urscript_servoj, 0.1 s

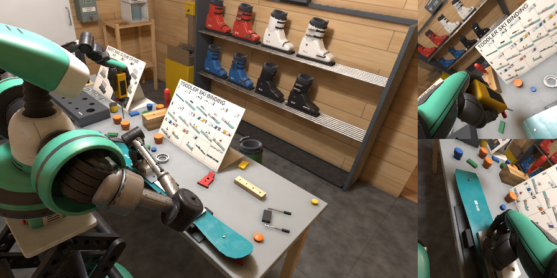R joints 53 23 -73 119 34 -78 39, 347 94 58, -7 -1 -100, 68 73 -6, 0, tips 17 38 106, 19 58 107, 6 44 68, -10 41 61, -21 40 55. L joints 116 86 -84 128 81 -81 42, 431 301 311, 0 1 -100, -100 1 0, 36, tips 16 -21 125, 22 -72 125, 5 -72 125, -12 -63 121, -28 -68 109. Torso joints 255. Base. Camera -128 -750 817, 61 57 -55, 71 -71 5
servoj([0.9193, 0.3972, -1.2811, 2.0851, 0.5901, -1.3556, 0.6809]) # right
rq_move(255) # right
set_thumb([0.017, 0.038, 0.106]) # right
set_index([0.019, 0.058, 0.107]) # right
set_middle([0.006, 0.044, 0.068]) # right
set_ring([-0.010, 0.041, 0.061]) # right
set_little([-0.021, 0.040, 0.055]) # right
servoj([2.0222, 1.5060, -1.4728, 2.2317, 1.4211, -1.4205, 0.7255]) # left
rq_move(160) # left
set_thumb([0.016, -0.021, 0.125]) # left
set_index([0.022, -0.072, 0.125]) # left
set_middle([0.005, -0.072, 0.125]) # left
set_ring([-0.012, -0.063, 0.121]) # left
set_little([-0.028, -0.068, 0.109]) # left
set_torso([0.255])
set_base([0.000, 0.000, 0.0000])

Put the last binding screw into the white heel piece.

servoj([0.9206, 0.3964, -1.2793, 2.0862, 0.5926, -1.3591, 0.6808]) # right
set_thumb([0.018, 0.041, 0.105]) # right
set_index([0.018, 0.057, 0.107]) # right
set_ring([-0.010, 0.041, 0.060]) # right
servoj([2.0238, 1.5047, -1.4710, 2.2304, 1.4232, -1.4230, 0.7251]) # left
rq_move(200) # left
set_thumb([0.019, -0.057, 0.111]) # left
set_index([0.021, -0.049, 0.117]) # left
set_middle([0.004, -0.059, 0.121]) # left
set_little([-0.028, -0.067, 0.109]) # left
set_base([0.000, 0.000, 0.0007])
